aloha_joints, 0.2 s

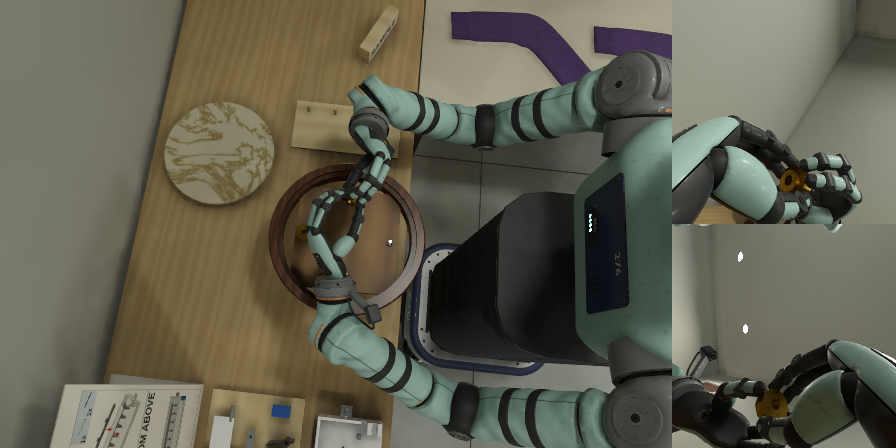R joints 33 11 0 103 137 -72 -77, 472 -38 1141, 42 90 -8, -47 29 83, 21, tips 13 21 104, 21 56 106, 5 55 105. L joints 38 11 -10 96 122 -59 29, 476 -26 1139, -42 -90 9, -85 36 -38, 22, tips 13 -22 104, 20 -56 105, 5 -57 105. Torso joints 266. Base. Camera 484 191 1841, 1 -25 -97, -99 -11 2
[0.657, 0.185, -0.179, 1.678, 2.123, -1.024, 0.506, 0.27, 0.013, -0.022, 0.104, 0.020, -0.056, 0.105, 0.005, -0.057, 0.105, 0.567, 0.201, -0.005, 1.795, 2.396, -1.255, -1.349, 0.27, 0.013, 0.021, 0.104, 0.021, 0.056, 0.106, 0.005, 0.055, 0.105, 0.266, 0.000, 0.000, 0.000]

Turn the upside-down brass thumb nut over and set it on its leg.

[0.657, 0.185, -0.179, 1.678, 2.122, -1.024, 0.507, 0.08, 0.014, -0.031, 0.102, 0.019, -0.051, 0.104, 0.005, -0.053, 0.104, 0.567, 0.200, -0.005, 1.796, 2.396, -1.256, -1.349, 0.08, 0.014, 0.035, 0.101, 0.019, 0.047, 0.104, 0.005, 0.048, 0.103, 0.266, 0.000, 0.000, 0.000]
